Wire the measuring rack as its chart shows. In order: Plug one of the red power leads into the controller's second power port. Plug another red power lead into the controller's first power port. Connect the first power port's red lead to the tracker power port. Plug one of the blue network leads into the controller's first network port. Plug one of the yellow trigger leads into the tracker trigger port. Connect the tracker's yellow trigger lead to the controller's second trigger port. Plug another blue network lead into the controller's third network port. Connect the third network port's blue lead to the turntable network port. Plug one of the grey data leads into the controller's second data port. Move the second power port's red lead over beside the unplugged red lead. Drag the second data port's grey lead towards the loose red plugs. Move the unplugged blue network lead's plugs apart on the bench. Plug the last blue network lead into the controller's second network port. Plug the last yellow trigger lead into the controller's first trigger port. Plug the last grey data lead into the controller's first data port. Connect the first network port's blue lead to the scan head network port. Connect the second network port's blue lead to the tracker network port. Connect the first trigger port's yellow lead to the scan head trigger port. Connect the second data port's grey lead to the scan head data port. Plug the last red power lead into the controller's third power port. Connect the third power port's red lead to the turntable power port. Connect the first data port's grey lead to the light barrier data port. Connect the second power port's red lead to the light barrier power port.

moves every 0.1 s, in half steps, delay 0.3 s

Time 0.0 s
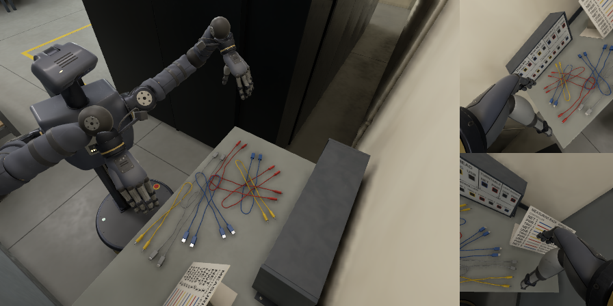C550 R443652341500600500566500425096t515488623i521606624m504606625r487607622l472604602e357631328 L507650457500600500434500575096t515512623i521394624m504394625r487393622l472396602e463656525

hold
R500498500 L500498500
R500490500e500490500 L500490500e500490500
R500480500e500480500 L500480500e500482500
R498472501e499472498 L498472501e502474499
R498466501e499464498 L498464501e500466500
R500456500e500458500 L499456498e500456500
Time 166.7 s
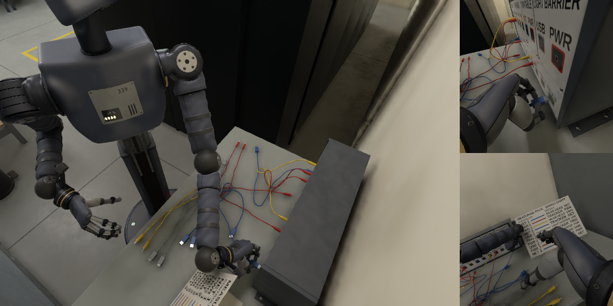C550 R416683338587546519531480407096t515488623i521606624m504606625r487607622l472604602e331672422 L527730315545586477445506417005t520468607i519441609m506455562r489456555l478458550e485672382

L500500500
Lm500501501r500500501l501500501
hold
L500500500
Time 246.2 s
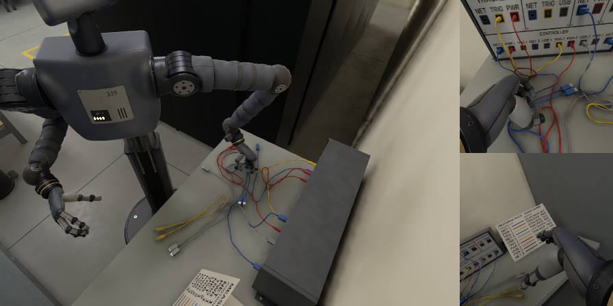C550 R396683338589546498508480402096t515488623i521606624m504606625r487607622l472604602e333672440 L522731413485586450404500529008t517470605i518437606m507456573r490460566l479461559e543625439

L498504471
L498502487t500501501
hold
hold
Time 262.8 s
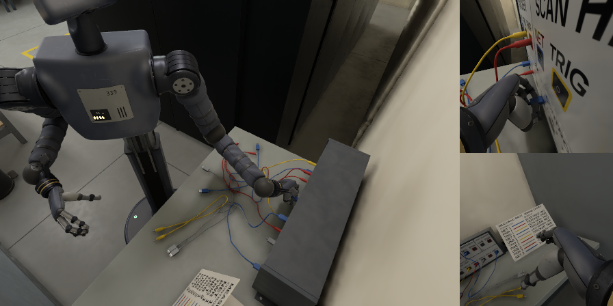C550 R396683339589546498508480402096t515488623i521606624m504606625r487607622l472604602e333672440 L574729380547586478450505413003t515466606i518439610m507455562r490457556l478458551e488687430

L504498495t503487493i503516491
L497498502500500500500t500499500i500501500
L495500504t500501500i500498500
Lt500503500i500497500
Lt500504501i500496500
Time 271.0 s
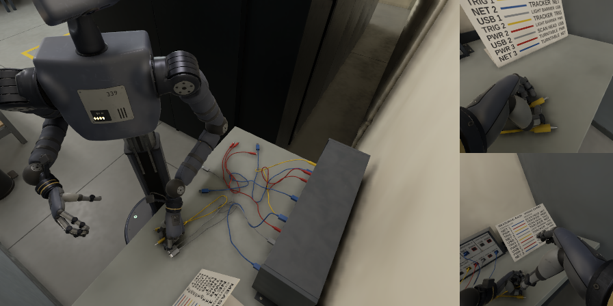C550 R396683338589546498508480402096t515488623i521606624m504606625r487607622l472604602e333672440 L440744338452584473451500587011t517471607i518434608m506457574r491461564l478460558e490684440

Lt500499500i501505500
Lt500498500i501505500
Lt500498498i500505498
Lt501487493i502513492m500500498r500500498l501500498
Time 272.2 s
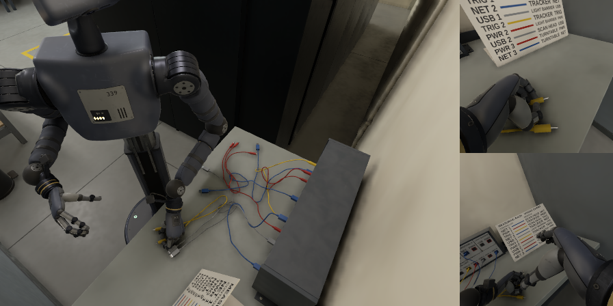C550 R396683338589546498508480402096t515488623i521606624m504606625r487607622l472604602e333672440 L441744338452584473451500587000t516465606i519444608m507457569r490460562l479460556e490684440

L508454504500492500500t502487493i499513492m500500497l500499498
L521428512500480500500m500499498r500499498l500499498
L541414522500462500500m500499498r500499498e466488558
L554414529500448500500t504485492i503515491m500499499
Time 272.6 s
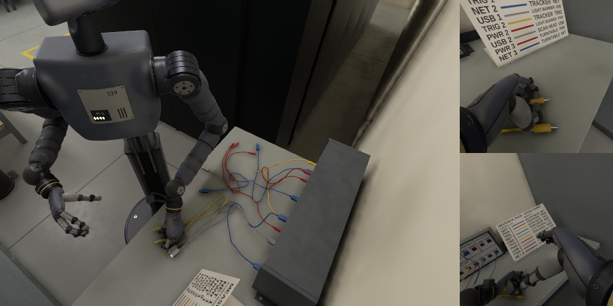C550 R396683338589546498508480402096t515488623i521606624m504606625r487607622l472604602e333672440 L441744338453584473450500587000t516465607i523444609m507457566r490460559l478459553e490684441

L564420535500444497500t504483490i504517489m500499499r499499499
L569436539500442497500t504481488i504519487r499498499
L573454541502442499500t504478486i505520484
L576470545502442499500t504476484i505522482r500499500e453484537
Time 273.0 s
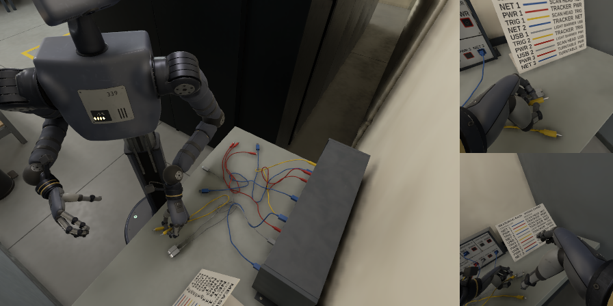C550 R396683338589546498508480402096t515488623i521606624m504606625r487607622l472604602e333672440 L449726342461584462430499571000t516465606i519444608m507456563r490458556l478458551e485681451

L580484550500442500500t504475483i505523481e473484530
L581492552500444500500i506523481e491486522
L581494552499444498500e495490514
L581496549500442497500e499496506
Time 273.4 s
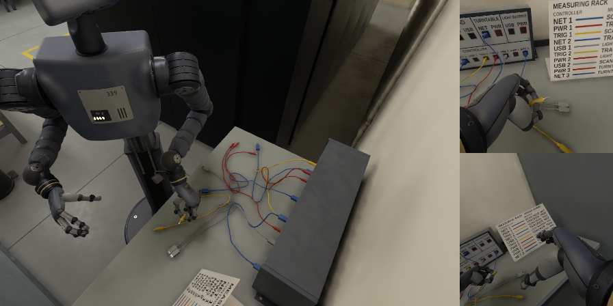C550 R396683338589546498508480402096t515488623i521606624m504606625r487607622l472604602e333672440 L465715351480585451407499536000t516465606i519445609m507455563r490457556l478458551e473677462

L581496549502442499500e499500498
L583494548500442500500e494504495
L584496549500442500500e506508491
L592498546502444499500e510512483
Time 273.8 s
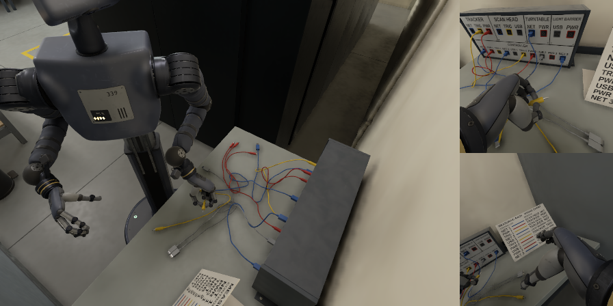C550 R396683338589546498508480402096t515488623i521606624m504606625r487607622l472604602e333672440 L481714360499584446400499501000t516464606i518445609m507455563r490457556l478458551e472675465

L604500542502446499500e503516478
L614504535500450500500e504518472
L618508527500456500500
L620512520502464499500e513524458
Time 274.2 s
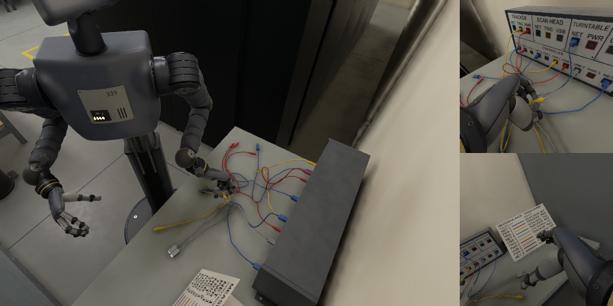C550 R396683338589546498508480402096t515488623i521606624m504606625r487607622l472604602e333672440 L503713372524585452411500455000t516464606i518444609m507455563r490457556l478458551e473676464

L621514515502470499500e521522454
L620514513500474500500e522522449
L621514515500476500500e519522446
L614516529502482499500e517514460
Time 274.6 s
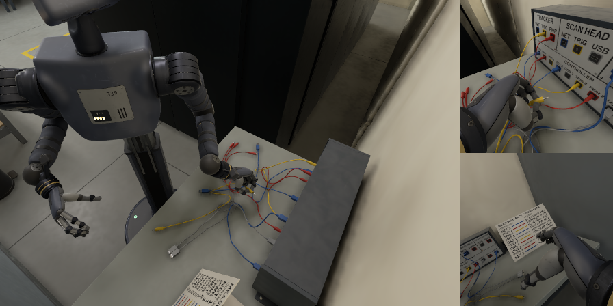C550 R396683338589546498508480402096t515488623i521606624m504606625r487607622l472604602e333672440 L529714379538585462430500429000t516464606i518444609m507455563r490457556l478458551e475680457

L606516548502488499500e511506482
L589524563e507498500
L569536563501496502500e494502499
L545546551e492504496
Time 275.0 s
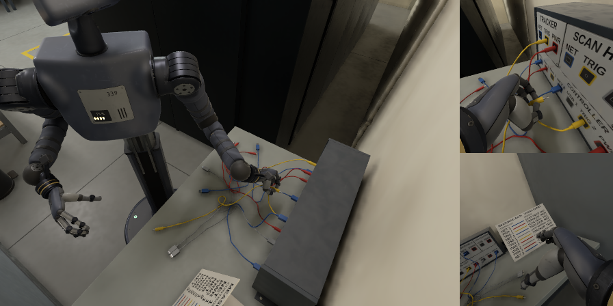C550 R396683338589546498508480402096t515488623i521606624m504606625r487607622l472604602e333672440 L555718383543585470443499418000t516464606i518444609m507455563r490457556l478458551e480684447

L520550527504498502500
L504542512504498502500
L500524503t505477484i506523482
L498510501t504480488i505519486m500499499r500499499l500500499
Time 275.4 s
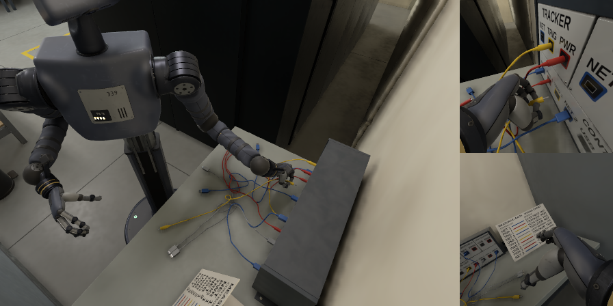C550 R396683338589546498508480402096t515488623i521606624m504606625r487607622l472604602e333672440 L571725396544585472447499415000t516464606i518445609m507455563r490457556l478458551e480685446

Lt503485491i503516490m500499498r500499498l500499498
Lt503487493i503513492m500500499l500499499
Lr499500500
Lm500501501r500500501l501501501
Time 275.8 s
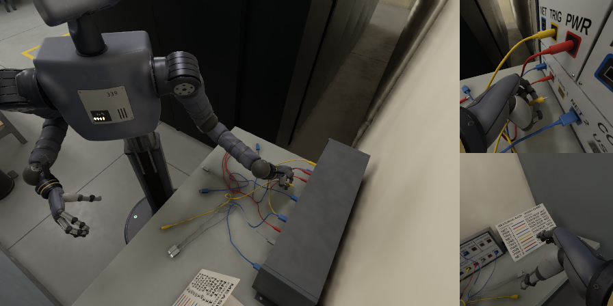C550 R396683338589546498508480402096t515488623i521606624m504606625r487607622l472604602e333672440 L571731397543586474448500415000t516464606i518445609m507455563r490457556l478458551e480685445

hold
hold
hold
hold
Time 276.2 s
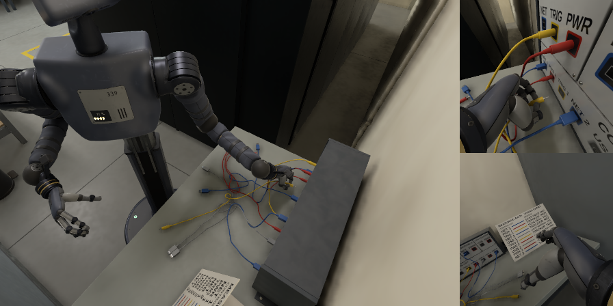C550 R396683338589546498508480402096t515488623i521606624m504606625r487607622l472604602e333672440 L571731398543586474448500415000t517465606i518445609m507455562r490456555l478457550e480685445

hold
L518502494501504502500
L535504486501506502500e522502479
L535504484e513506468
L525502486e506508471
L516500491e506504481
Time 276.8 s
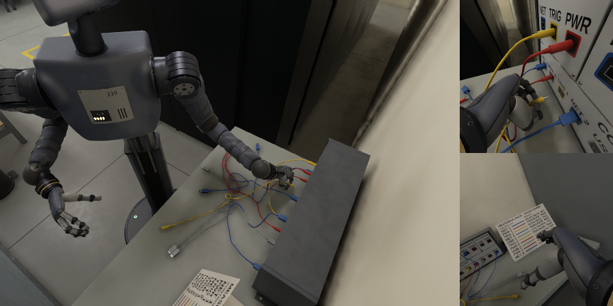C550 R396683338589546498508480402096t515488623i521606624m504606625r487607622l472604602e333672440 L572731397542587473447500415000t517465606i518445609m507455562r490456556l478458551e481685445

L510498493e504502489
L504494495e500502490
L502492496e493506488
L506496495e492506483
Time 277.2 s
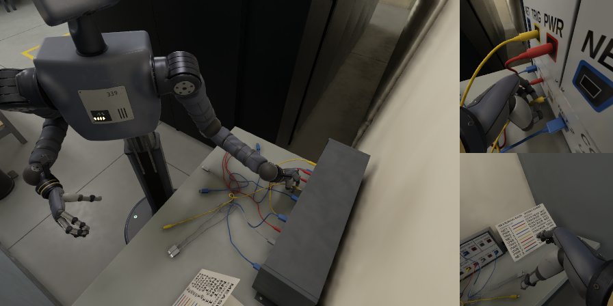C550 R396683338589546498508480402096t515488623i521606624m504606625r487607622l472604602e333672440 L578732394542587473445500416000t517465606i518445609m507455562r490456556l478458551e483686439

L510500493e496506481
Lt503485492i504515490r500501500e499504488
L505500496t503482490i504518488
Lt504480488i505520486
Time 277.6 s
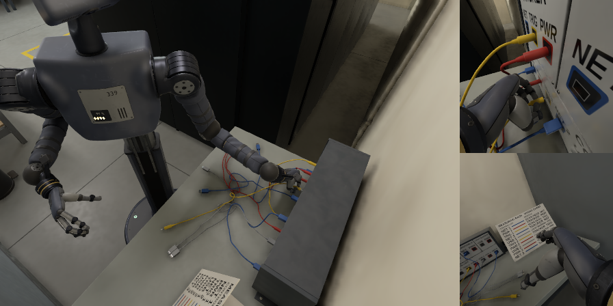C550 R396683338589546498508480402096t515488623i521606624m504606625r487607622l472604602e333672440 L579731394542587473445500416000t517465606i518444609m507455562r490456556l478458551e482687436

Lt504478486i505521484
Lt505475483i506524481
L507498492
L510496487i506524480
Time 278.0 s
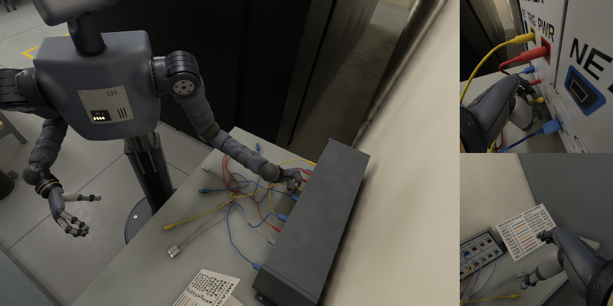C550 R396683338589546498508480402096t515488623i521606624m504606625r487607622l472604602e333672440 L579731393542587473445500416000t516464606i518444609m507455562r490457556l478458551e482688435

L514494485
L515496484
L516496481
L518496477
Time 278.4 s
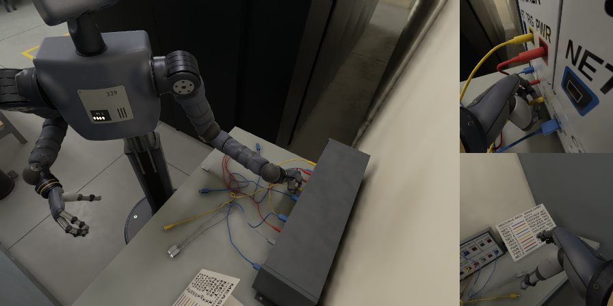C550 R396683339589546498508480402096t515488623i521606624m504606625r487607622l472604602e333672440 L580731393542587473446500416000t516464606i518444609m507455562r490457556l478458551e483688434

L519496476
L521494472
L520496473
L513496478
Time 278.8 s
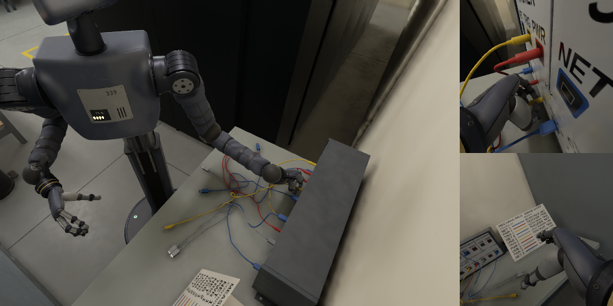C550 R396683339589546498508480402096t515488623i521606624m504606625r487607622l472604602e333672440 L581731392542587474446500416000t515463606i518444609m507455562r490457556l478458551e484688433

hold
hold
L502498493500502500500t506477484i506525480m500500501
L494500505500500500500t505483490i504519486m500500503r500501502l500501501
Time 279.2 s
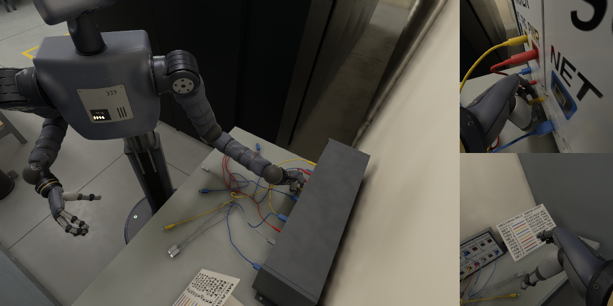C550 R396683339589546498508480402096t515488623i521606624m504606625r487607622l472604602e333672440 L581731391542587474447500415000t515463606i518443609m507455562r490457556l478458551e485688432

L493500508t503496498i501504495m500502507r500502507l501501503
Lt501507501i499492498m500501507r500502506l501502507
Lt501509502i499491499m500500507l500501505
L498500504t500510502i499491499m500500502r500500502
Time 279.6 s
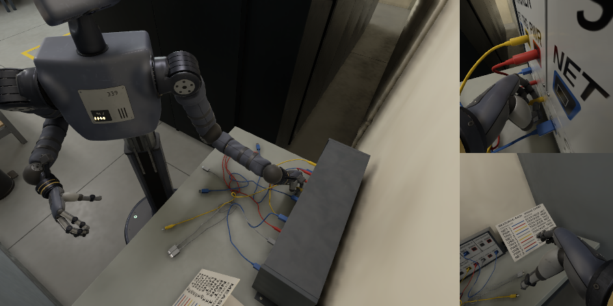C550 R396683338589546498508480402096t515488623i521606624m504606625r487607622l472604602e333672440 L581731391542587474447500415000t516463606i518443609m507455563r490457556l478459551e484688432

Lt500506501i499496500m500500504r500500502l500500502
Lt500504499i500499500
L499500498r500500502
L493492500t500502499r500500502l500500501
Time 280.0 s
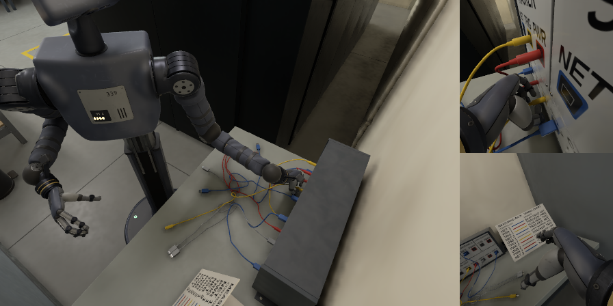C550 R396683338589546498508480402096t515488623i521606624m504606625r487607622l472604602e333672440 L581731392542587474447500415011t518471608i517434607m507456571r490459563l478460557e483688433

L481468504i500501500m499500501
L460448507500504500500t500499500
L428444504499512498500t500495498i501505498m500500499r500500499l501500500
L400452497498520497500t501487495i502512494m500500497r500500497l501500498
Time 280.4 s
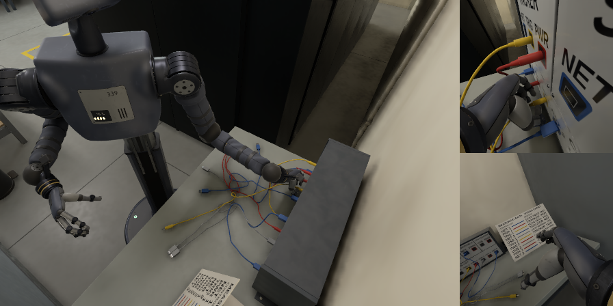C550 R396683338589546498508480402096t515488623i521606624m504606625r487607622l472604602e333672440 L580729393541587474447500415012t518473606i518434608m507457574r490459565l478460559e483688434

L388458491498526497500t500499500i500500501m501500500r500500501l501500501
L388464487498532497500t500496500i500503500m500500499r499500500l500501500e445466586
L389474478498538497500t499505503i499495503m500500502r500500502l500500502e490442617
L390486473496544498500e530424627
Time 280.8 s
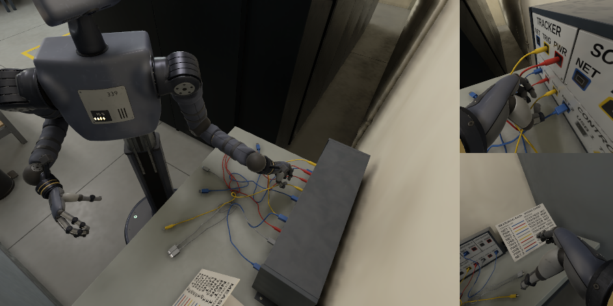C550 R396683338589546498508480402096t515488623i521606624m504606625r487607622l472604602e333672440 L563718393540586469438500422001t518465603i519442604m506457572r490459564l479460558e472687442

L390498470498550501500e544422609
L392506466500554503500e527434580
L394508462498556501500e509448556
L396510458498558501500e508458541
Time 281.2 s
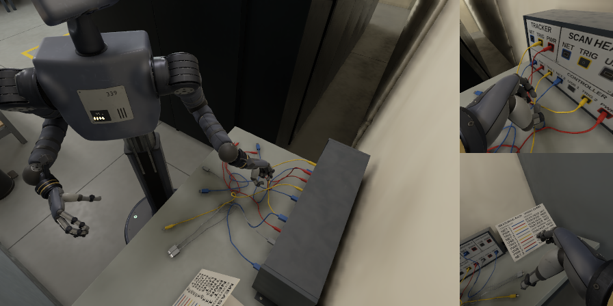C550 R396683338589546498508480402096t515488623i521606624m504606625r487607622l472604602e333672440 L538713387531585457418501443007t517469606i518437607m506457574r490460566l479461560e468676464

L398514454498558501500
L401520447500556500500
L405526439501556502500
L409530431501554502500
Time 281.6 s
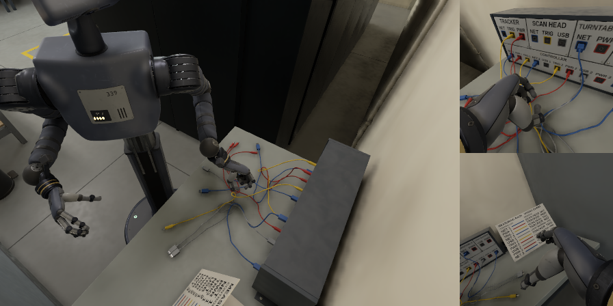C550 R396683338589546498508480402096t515488623i521606624m504606625r487607622l472604602e333672440 L517714380513585449403500476008t517470606i518437607m506457574r490460566l479461560e471665477

L412534426500552500500e541530462
L416538421500550500500e541538447
L419540418500548500500e544544435
L422540416501548502500e544546425
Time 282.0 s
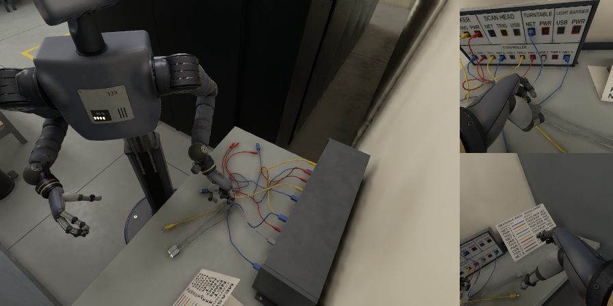C550 R396683338589546498508480402096t515488623i521606624m504606625r487607622l472604602e333672440 L496719367492585448401500516008t517470606i518437607m506457574r490460566l479461560e478665475

L427540415501546502500
L433538420500542500500
L448532437500534500500
L463522458500524500500
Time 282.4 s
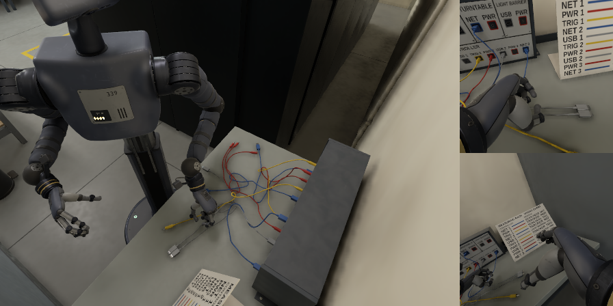C550 R396683338589546498508480402096t515488623i521606624m504606625r487607622l472604602e333672440 L477727350475585455413500549008t517470606i518437607m506457574r490460566l479461560e486675462

L480512477500514500500
L493506490
L499502496500502500500
hold
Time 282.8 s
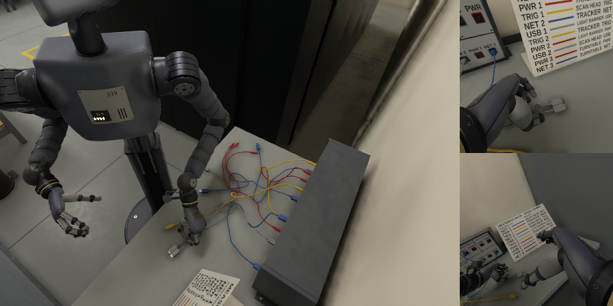C550 R396683338589546498508480402096t515488623i521606624m504606625r487607622l472604602e333672440 L464734336464585463429500570008t517470606i518437607m506457574r490460566l479461560e492681447

hold
L493514488504492502500t500499500i500501500
L486528478508484504500t500498500
L486534478507486502500t501493497i501506497m500500498r500500498l500500498e449522475
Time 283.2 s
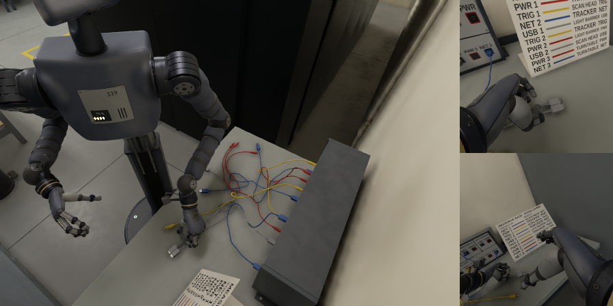C550 R396683338589546498508480402096t515488623i521606624m504606625r487607622l472604602e333672440 L464734335463586464430500571008t517470606i518437607m506457574r490460566l479461560e493681445

L490532483506490501500t500498499i500502499m500499500r499500500l500500499
L494528492503494500500t501494498i501506498m500500498r500500498l500500498
L498522497t500501501i500500501m500500501r500500501l500500501
L500514500t501496499i501505499m500500498r500500499l500500499
